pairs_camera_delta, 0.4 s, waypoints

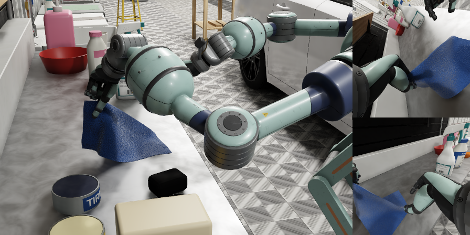R -45 -57 1246, -44 89 -13, -71 -26 65, 23, tips 15 20 125, 15 73 126, 6 43 74, -10 40 66. L -202 -16 1091, -41 89 21, 32 36 -88, 0, tips 14 -34 125, 17 -49 125, 7 -46 62, -11 -44 56. Camera 1419, -1 -93 -37

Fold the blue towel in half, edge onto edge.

R: position x=-14 y=+37 z=+9 rotation rx=-0.3 ry=-6.4 rz=-1.9 grip=-7 thumb thumb_x=+0 thumb_y=+3 thumb_z=-1 index index_x=+0 index_y=-5 index_z=-1 middle middle_x=+0 middle_y=+1 middle_z=+0 ring ring_x=+0 ring_y=+0 ring_z=+0 | L: position x=+0 y=+0 z=+1 rotation rx=+0.2 ry=+0.5 rz=-0.2 thumb thumb_x=+2 thumb_y=-16 thumb_z=-5 index index_x=+3 index_y=+15 index_z=-6 middle middle_x=+0 middle_y=+0 middle_z=+0 ring ring_x=+1 ring_y=+1 ring_z=+0
